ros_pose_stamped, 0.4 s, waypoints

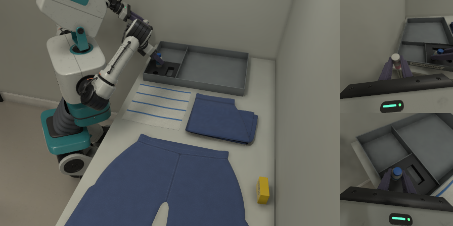R 487 111 57, 58 10 -81, 17 -99 0, 34. L 502 334 168, 76 -28 -59, -36 -93 -1, 26. Base. Camera -79 -1203 1009, 31 65 -69, 90 -43 1
right_pose: {position: {x: 0.4866, y: 0.1112, z: 0.0570}, orientation: {x: -0.948, y: -0.080, z: -0.307, w: 0.026}}
right_gripper: {position: 0.0340}
left_pose: {position: {x: 0.5023, y: 0.3339, z: 0.1682}, orientation: {x: 0.875, y: -0.163, z: 0.449, w: 0.078}}
left_gripper: {position: 0.0258}
base: {forward: 0.0000, left: 0.0000, turn_left: 0.000}

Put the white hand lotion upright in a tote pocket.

right_pose: {position: {x: 0.4869, y: 0.1114, z: 0.0490}, orientation: {x: -0.948, y: -0.080, z: -0.307, w: 0.026}}
right_gripper: {position: 0.0293}
left_pose: {position: {x: 0.5023, y: 0.3339, z: 0.1683}, orientation: {x: 0.875, y: -0.163, z: 0.449, w: 0.078}}
left_gripper: {position: 0.0216}
base: {forward: 0.0001, left: 0.0000, turn_left: 0.000}
